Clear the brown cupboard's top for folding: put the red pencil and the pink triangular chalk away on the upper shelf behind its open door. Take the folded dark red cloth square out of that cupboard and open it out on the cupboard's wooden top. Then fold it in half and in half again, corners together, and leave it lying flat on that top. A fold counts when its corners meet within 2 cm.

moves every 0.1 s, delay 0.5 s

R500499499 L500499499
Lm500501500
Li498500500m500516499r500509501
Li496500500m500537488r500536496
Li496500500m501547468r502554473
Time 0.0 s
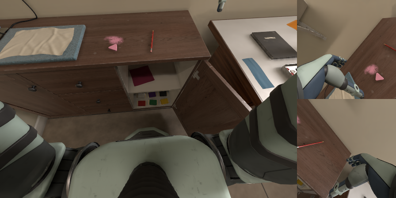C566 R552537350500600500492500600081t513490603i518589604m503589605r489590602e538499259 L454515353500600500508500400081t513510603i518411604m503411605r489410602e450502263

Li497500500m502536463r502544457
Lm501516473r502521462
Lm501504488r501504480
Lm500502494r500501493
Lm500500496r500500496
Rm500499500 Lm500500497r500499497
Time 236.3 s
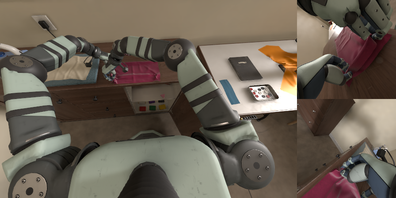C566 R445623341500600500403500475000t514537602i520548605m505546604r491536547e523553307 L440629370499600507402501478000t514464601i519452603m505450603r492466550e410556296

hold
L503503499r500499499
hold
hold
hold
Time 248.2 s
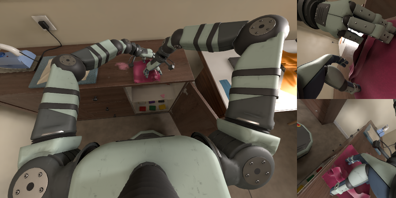C566 R509625348517599501402517495079t512493604i520585606m505586605r492534555e568540306 L504624378522593530403524496065t513499605i520422605m505422605r492466556e434564305

R509500500 L503499503
R509500500 L503500502
R509498500 L503501501
R508497499 L502501500
R507497499 L503500499
R507497500 L503500499
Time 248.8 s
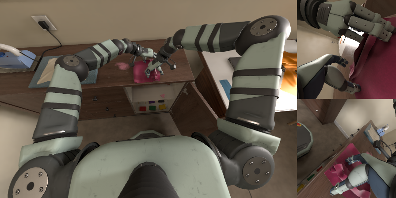C566 R511625349517599501402517495079t512493604i520585606m505586605r492534555e569540306 L505625379522593530403524496065t513499605i520422605m505422605r492466556e436565306

R506496500 L503500499
R504496500
R502498499
L500499498
hold
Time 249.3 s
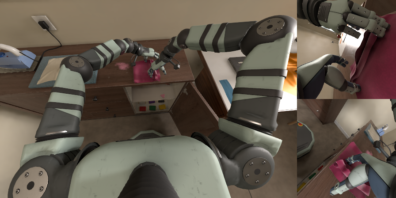C566 R516625349517599501402517495079t512493604i520585606m505586605r492534555e572539305 L506625380522593530403524496065t513499605i520422605m505422605r492466556e439566306

hold
hold
R500498499 L502499499
R501497498 L505498500
R502496498 L507499500
R503495499 L507499500
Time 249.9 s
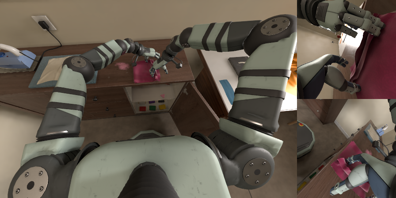C566 R518624349517599501402517495079t512493604i520585606m505586605r492534555e573539304 L508625380522593530403524496065t513499605i520422605m505422605r492466556e440566306

R503495500 L506499499
R504496500 L506497499
R505497499 L506497500
R505497499 L506496500
hold
hold
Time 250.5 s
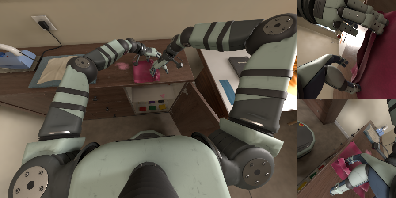C566 R518623349517599501402517495079t512493604i520585605m505586605r492534555e574538304 L510625381522593530403524496065t513499605i520422605m505422605r492466556e443567306

L499499498
hold
R500499498
hold
R500499499
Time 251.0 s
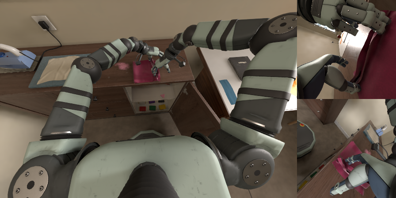C566 R521621349517599501402517495079t512493604i520585605m505586605r492534555e575537303 L513624381522593530403524496065t513499605i520422605m505422605r492466556e446567306

hold
hold
hold
hold
R495498501 L499499497
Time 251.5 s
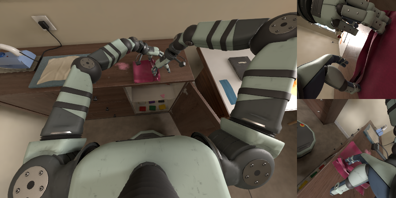C566 R521621349517599501402517495079t512493604i520585605m505586605r492534555e575537303 L513624381522593530403524496065t513499605i520422605m505422605r492466556e446567306

R491498504 L499499496
R490500508
R491502511
R494504511 L500499498
R498505508 L501499498
R504504504 L504499498
R508502501 L506498498
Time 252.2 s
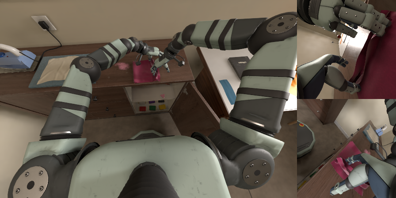C566 R519621350517599501402517495079t512493604i520585605m505586605r492534555e574537303 L513624381522593530403524496065t513499605i520422605m505422605r492466556e446567306

R510500500 L507498498
R509498499 L508498499
R509497499 L508499499
R509498500 L507500499
R509499500 L507500499
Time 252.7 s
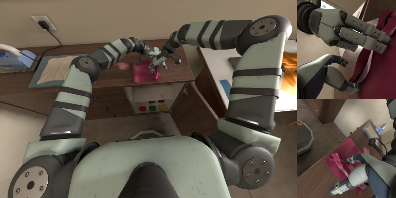C566 R517623355517599501402517495079t512493604i520585605m505586605r492534555e570540306 L514624381522593530403524496065t513499605i520422605m505422605r492466556e446567306

R509500500 L507501499
R507502499 L506502499
R505503499 L504502499
R502503498 L502500498
hold
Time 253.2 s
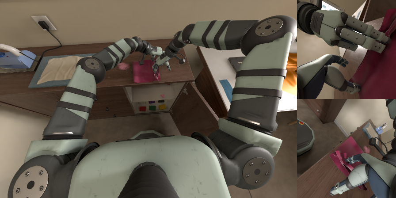C566 R522623356517599501402517495079t512493604i520585605m505586605r492534555e572539305 L518624381522593530403524496065t513499605i520422605m505422605r492466556e450568306

hold
hold
hold
hold
R495499499 L499500498
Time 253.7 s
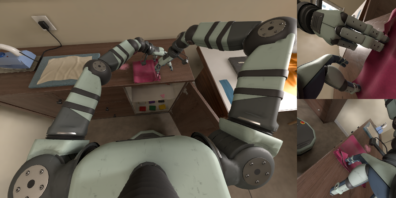C566 R526624356517599501402517495079t512493604i520585605m505586605r492534555e574540305 L521625381522593530403524496065t513499605i520422605m505422605r492466556e454570306

R491498498 L498501499
R488497496
R488497493 L499501498
R490499490
R493500487e503502500 L498500497
R497501486 L498500498
R500502486
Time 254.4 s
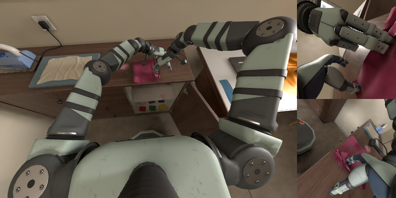C566 R524624356517599501402517495079t512493604i520585605m505586605r492534555e573540305 L521625382522593530403524496065t513499605i520422605m505422605r492466556e455570306

R501500490
hold
hold
hold
R499500499
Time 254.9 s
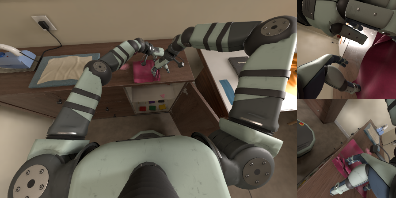C566 R520624350517599501402517495079t512493604i520585605m505586605r492534555e574539304 L521626382522593530403524496065t512499605i520422605m505422605r492466556e455570306

Lt500500499
R499500499
R499500500
hold
Lt501500500
hold
Lt501500501
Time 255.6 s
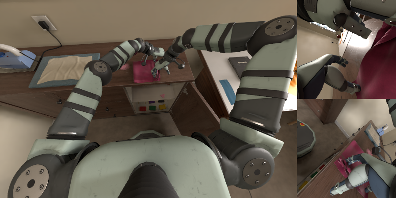C566 R520625349517599501402517495079t512493604i520585605m505586605r492534555e575539304 L521626382522593530403524496065t512499604i520422605m505422605r492466556e455570306

R499497499
R498494499
R498488499
R500484500 L499499498
R507481500 L498497497
R515480501 L498496496
R527484503 L499496494499500500500
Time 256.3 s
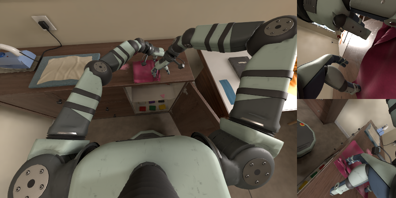C566 R520624349517599501402517495079t512493604i520585605m505586605r492534555e575539304 L521626382522593530403524496065t513500605i520422605m505422605r492466556e455570306

R538490505 L501497491497500500500
R545493506 L500498489496500499500
R546494507 L500499488496500499500t499500500
R545495507 L499499489496500499500
R545496506 L499499489496500500500
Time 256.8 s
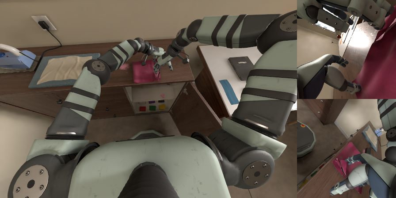C566 R524616350517599501402517495079t512493604i520585605m505586605r492534555e577534301 L521625381522593530403524496065t513500605i520422605m505422605r492466556e454569306

R542497505e510505497 L499499488495500500500
R536499504 L499498487495500499500
R523500502 L499498486494500499500
R510499500 L498498486493500499500
L499499484493500499500
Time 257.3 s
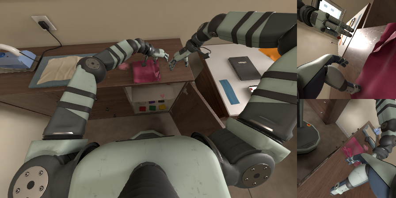C566 R548613353517599501402517495079t512493604i520585605m505586605r492534555e585533295 L521625376522595524403525494065t512500605i520422605m505422605r492466556e450567306

R500499498 L499499484493500499500
L500499487494500500500
L501499491496501500500
hold
hold
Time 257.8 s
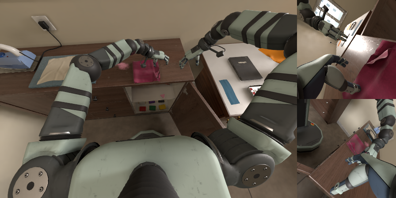C566 R561612355517599501402517495079t512493604i520585605m505586605r492534555e589534293 L521625370523596513403525491065t512500605i520422605m505422605r492466556e447565306

L499499498
hold
hold
hold
hold
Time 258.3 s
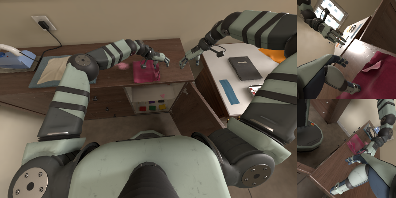C566 R561612355517599501402517495079t512493604i520585605m505586605r492534555e589534293 L522625365524597506403524490065t512500605i520422605m505422605r492466556e445564306

hold
R499498499
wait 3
L497499495499500498500e495507501
R499499498 L495498491499500496500
L491499487499499495500
L490498484499500493500
L489497483498500492500
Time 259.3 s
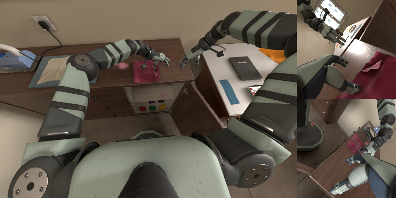C566 R561612355517599501402517495079t512493604i520585605m505586605r492534555e589534293 L522625365524597506403524490065t512500605i520422605m505422605r492466556e445564306

L489497484498500491500
L490497484497500491500
L491498486497500491500
L495498486498500493500
L498499487499500496500
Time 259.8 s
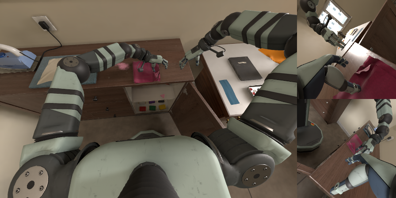C566 R561613355517599501402517495079t512493604i520585605m505586605r492534555e589534293 L519625360532595504406532489065t512500605i520422605m505422605r492466556e436566306

L500498489
L501499492500500499500
hold
hold
hold
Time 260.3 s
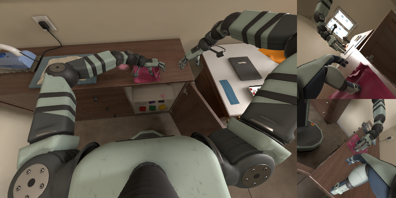C566 R561613355517599501402517495079t512493604i520585605m505586605r492534555e589534293 L515624352544590500411544487065t512500605i520422605m505422605r492466556e424571303

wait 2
L504499498
L507498497
L509497497
L509496497
L509494497
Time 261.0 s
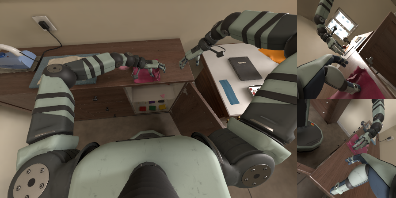C566 R561613355517599501402517495079t512493604i520585605m505586605r492534555e589534293 L516624350546589500412545487065t512500605i520422605m505422605r492466556e422571303

L508493498
L508494498
L508495497
L508497497
L507500497
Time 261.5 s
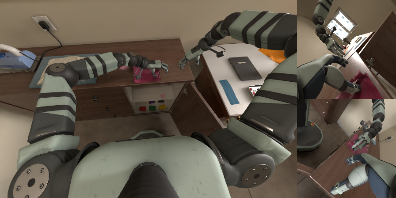C566 R561613355517599501402517495079t512493604i520585605m505586605r492534555e589534293 L520623349545589500412545487065t512500605i520422605m505422605r492466556e424571303

L506503498
L505504497
L503503498
hold
hold
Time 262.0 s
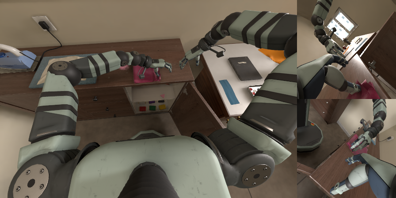C566 R561613355517599501402517495079t512493604i520585605m505586605r492534555e589534293 L525620349545589500412545487065t512500605i520422605m505422605r492466556e427569304

hold
L498501498
L498503497
L497504497
L497504497
L498503498
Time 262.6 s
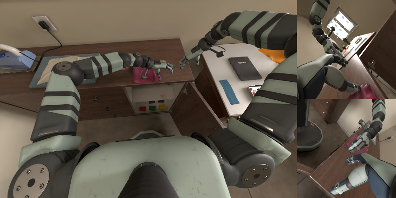C566 R561613355517599501402517495079t512493604i520585605m505586605r492534555e589534293 L527622348545589500412545487065t512500605i520422605m505422605r492466556e429571305

L499503499
L499501499
hold
hold
Lt501501500
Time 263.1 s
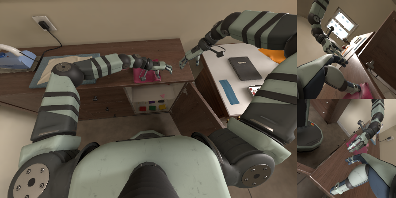C566 R561613355517599501402517495079t512493604i520585605m505586605r492534555e589534293 L526624347546589500412545487065t512500605i520422605m505422605r492466556e428571304

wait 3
Rt505502501i500502499 Lt500501499
Rt529519501i500507497m500507499r500499506
Rt547544490i501522488m500517497r498507528
Rt544565473i502529481m499535487r495542545
Rt514573461i502527480m498532484r492579527
Rt491555466m499521487r493580498 Lt501501500
Rt482531481m499509492r499551480
